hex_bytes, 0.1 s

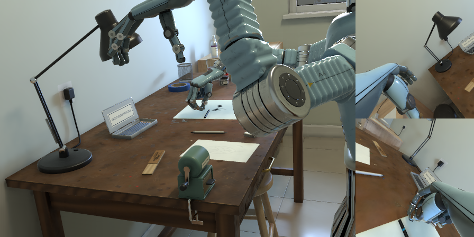R 46 437 1558, 0 100 0, -94 0 -34, 0, tips 17 81 124, 25 91 126, 6 90 126, -10 63 61, -22 62 53. L -69 126 868, 0 100 0, 92 0 -39, 108, tips 16 -23 126, 25 -155 127, 7 -155 127, -11 -156 122, -28 -156 103. Camera 483, -3 29 96, 100 10 0

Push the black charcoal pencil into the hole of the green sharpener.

7FF7FE7FB800800800FFF8007B881780A81B80C7FF8228088067FF8158027FB81B800800800800800800000800800800800800800800800800800800800800800800
